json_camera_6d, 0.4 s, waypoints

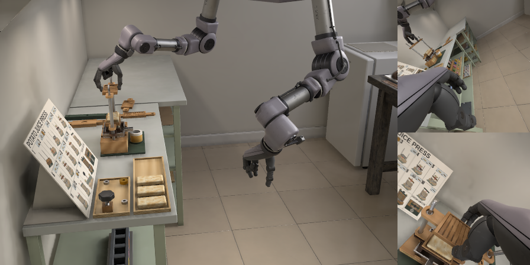R -354 -180 1812, 3 93 37, -99 8 -12, 52, tips 15 13 124, 24 80 125, 5 80 126, -12 43 56, -28 41 51. L 196 142 1433, 2 93 38, 52 31 -80, 58, tips 15 -10 124, 24 -83 125, 5 -84 125, -11 -40 66, -27 -37 59. Base. Camera 757, -2 -93 -37
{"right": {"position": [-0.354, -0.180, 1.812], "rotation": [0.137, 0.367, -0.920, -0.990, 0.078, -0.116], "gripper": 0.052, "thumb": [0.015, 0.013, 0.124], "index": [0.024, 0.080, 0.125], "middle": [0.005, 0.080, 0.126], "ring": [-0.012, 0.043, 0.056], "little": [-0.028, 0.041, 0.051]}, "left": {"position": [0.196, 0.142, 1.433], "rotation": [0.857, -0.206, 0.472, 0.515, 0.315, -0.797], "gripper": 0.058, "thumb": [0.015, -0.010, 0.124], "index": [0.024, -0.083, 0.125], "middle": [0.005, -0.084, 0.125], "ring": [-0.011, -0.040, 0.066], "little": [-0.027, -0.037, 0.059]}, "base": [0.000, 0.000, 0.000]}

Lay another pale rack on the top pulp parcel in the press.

{"right": {"position": [-0.353, -0.133, 1.831], "rotation": [0.128, 0.373, -0.919, -0.992, 0.069, -0.110], "gripper": 0.037, "thumb": [0.019, 0.043, 0.118], "index": [0.022, 0.064, 0.123], "middle": [0.005, 0.066, 0.122], "ring": [-0.012, 0.043, 0.056], "little": [-0.028, 0.041, 0.051]}, "left": {"position": [0.196, 0.142, 1.433], "rotation": [0.857, -0.206, 0.472, 0.515, 0.315, -0.797], "gripper": 0.059, "thumb": [0.015, -0.010, 0.124], "index": [0.024, -0.084, 0.125], "middle": [0.005, -0.084, 0.126], "ring": [-0.012, -0.040, 0.065], "little": [-0.027, -0.037, 0.059]}, "base": [0.000, 0.000, 0.000]}
